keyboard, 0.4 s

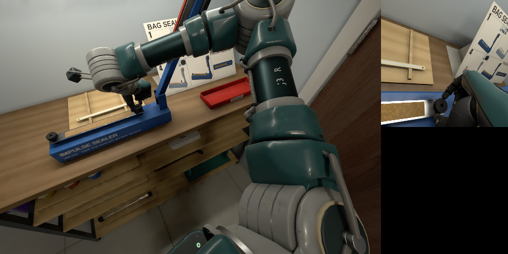R -185 370 408, -1 100 0, 7 0 100, 18, tips 15 25 124, 15 71 125, 7 44 65, -9 41 58, -22 40 53. Base. Camera 470, 0 77 64, 100 0 0

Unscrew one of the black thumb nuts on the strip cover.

> a1 s1 e43 x8 thumb 0 5 -1 index 1 -6 0 middle -1 0 6 ring -1 0 5 little 1 -1 5
